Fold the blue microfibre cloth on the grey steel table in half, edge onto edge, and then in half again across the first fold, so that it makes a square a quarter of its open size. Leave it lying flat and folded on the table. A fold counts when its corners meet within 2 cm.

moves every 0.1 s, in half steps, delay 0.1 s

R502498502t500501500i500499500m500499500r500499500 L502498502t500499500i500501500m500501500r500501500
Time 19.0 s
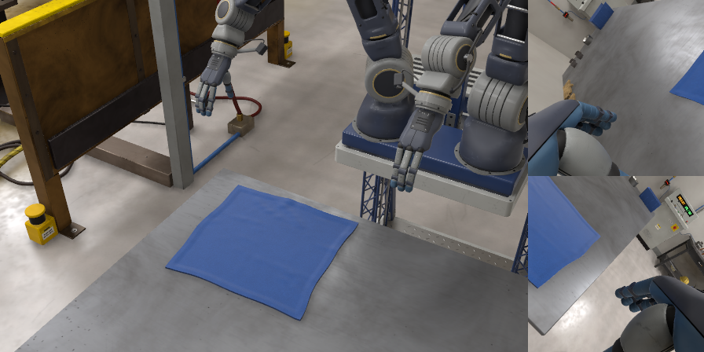C537 R463699597500600500447500415081t513490603i518589604m503590605r489590602e533599607 L558676492500600500553500585081t513510603i518411604m503411605r489410602e624592565

R504504496500492500500t500504501i500498501r500498500 L499506508500506500500t500496501i500502501r500502500
R507512489500480500500t500514503i500491502m500494500r500496500 L494520519500516500500t500486503i500509502m500506500r500504500
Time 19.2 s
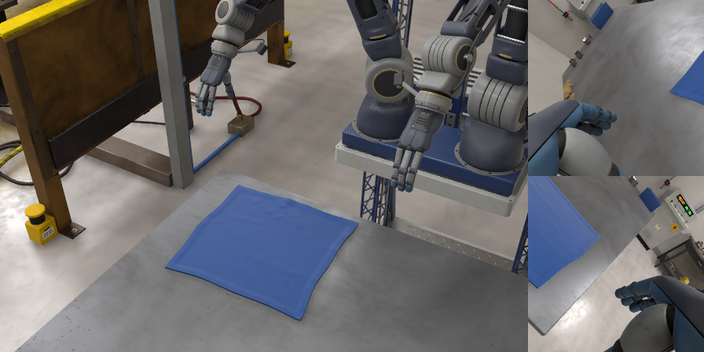C537 R463699597500600500447500415081t513491603i518588605m503589605r489589602e533599607 L558676492500600500554500584081t513509604i518412605m503411605r489411602e624592565

R512520480500468500500t500504501i500497501m500499500r500496500 L488536532500528500500t500494501i500504501m500501500r500505500
R515524474500460500500t500510501i500494501m500498500r500497500 L483546540500538500500t500489502i500507502m500502501r500503500
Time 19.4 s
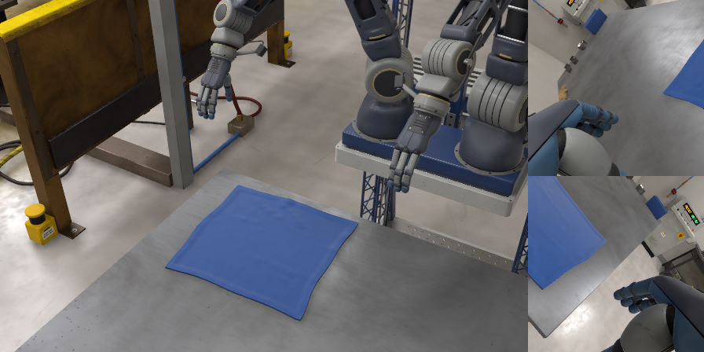C537 R463701595500600500455500411075t513497605i518583606m503586605r490587602e532599607 L557679495500600500560500580074t513502605i518417606m503414605r489413602e624592565

R515526474500460500500t500500499i500498499m500495500r500495500 L483548540500538500500t500501499i500502499m500505500r500505500
R512522480498468500500m500495500 L488538532500530502500i500502499m500504500
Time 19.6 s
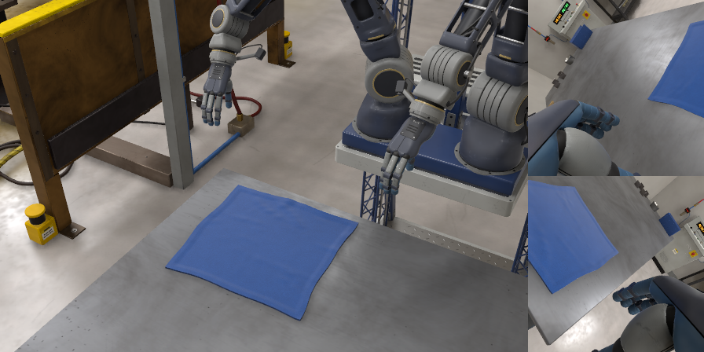C537 R465704592500600500469500405070t513501606i518581606m503586605r490585602e529601608 L555684499500600500571500571070t513499606i518419607m503414606r490415602e623592563

R510516485498474500500t500496499i500501499m500499500 L491528525500522502500m500504500
R509512487500476500500t500498500i500501500m500498500 L493524523500520500500t500493500i500502500m500502500
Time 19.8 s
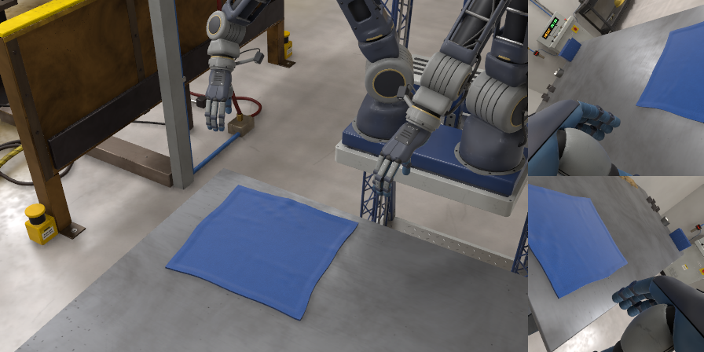C537 R466706590500600500480500402069t513499605i518580605m503582605r490581602e525602608 L553688502500600500577500563069t513501605i518420606m503418605r490419602e622592561

R509512487500478500500t500501500i500498500m500499500r500499500 L493526523500520500500t499500500i500501500m500501500r500501500
R508514485500478500500t500504500i500496500m500495500r500496500 L491526523500522500500t500498500i500503500m500504500r500504500
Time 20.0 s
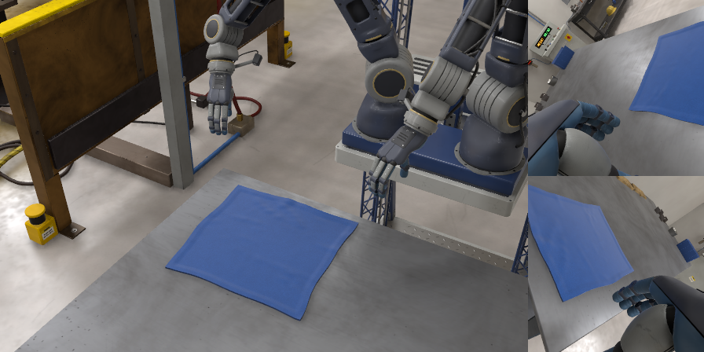C537 R467708588500600500489500401071t513498605i518581605m503582605r490581602e524603608 L552691504500600500582500558065t513498605i518421606m503419606r490419602e620592560

R510516485500474500500i500498500m500499500 L491528525500524500500t500497500i500502500m500501500
R510516485500472500500t500516500i500491501m500495500 L491530525500524500500t501484500i500508501m500504500
